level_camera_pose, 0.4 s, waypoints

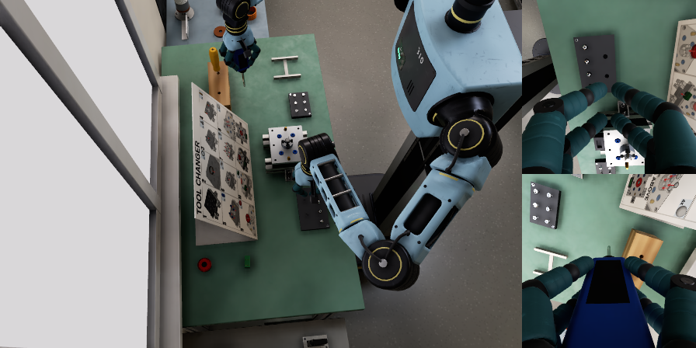R -83 1009 835, 3 100 0, -92 3 -38, 28, tips 20 -22 129, 19 23 130, -19 26 130, -19 -26 130. L 107 1073 441, 0 100 -1, -100 0 -1, 3, tips 19 10 131, 19 -10 131, -19 -9 131, -19 10 131. Base. Camera 2106, -2 91 41, 100 2 0
R479752459503600500408503462028t500500500i500500500m500500500r500500500 L527768360500600499400500499003t500500500i500500500m500500500r500500500 B500500500

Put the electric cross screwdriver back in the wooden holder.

R466753460501600500401501489006t499521491i500463478m500462481r500537481 Lt500500499i500501500
